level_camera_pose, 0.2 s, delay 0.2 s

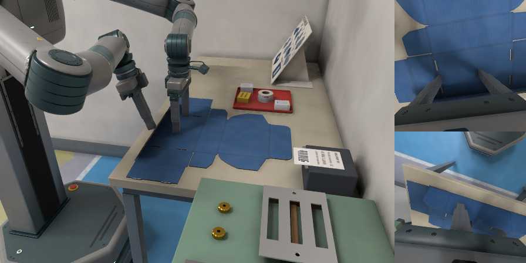R -148 478 876, 33 94 -7, 6 6 100, 0. L -60 518 976, 0 100 0, -21 0 -98, 112. Base. Camera 1313, 0 50 87, 100 1 0
R463619469533594493506506600000 L485629494500600500479500402112 B500500500

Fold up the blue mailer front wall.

R452620460528596493519501598000 L485631494500600501478501402112
